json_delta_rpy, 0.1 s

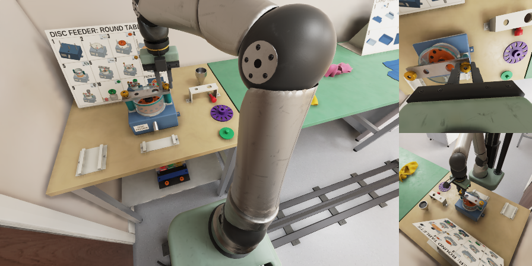R 494 107 156, 0 0 -100, -9 -100 0, 24. Base. Camera 5 129 485, 59 -18 -79, -29 -96 0

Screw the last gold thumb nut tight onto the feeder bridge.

{"arm": {"position": {"x": 0.0, "y": 0.1, "z": -1.1}, "rotation": {"roll": 0.0, "pitch": 0.0, "yaw": -11.5}, "grip": 0.00}}
